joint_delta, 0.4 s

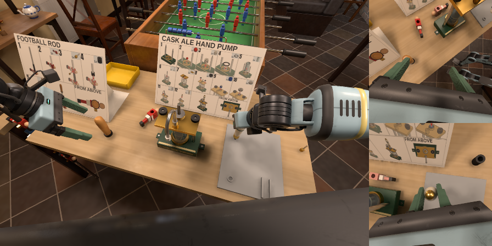R joints 102 55 -101 121 -135 68 79, 498 -248 96, 47 -1 -88, -2 -100 0, 30. L joints 90 66 -68 110 -84 66 -31, 490 262 188, 17 -47 -86, -94 -34 0, 100. Torso joints 430. Base. Camera 174 -7 581, 58 -6 -81, -10 -100 0

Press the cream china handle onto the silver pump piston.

R584486530532611542433491 L501500501500501501500500 T499 B500500500
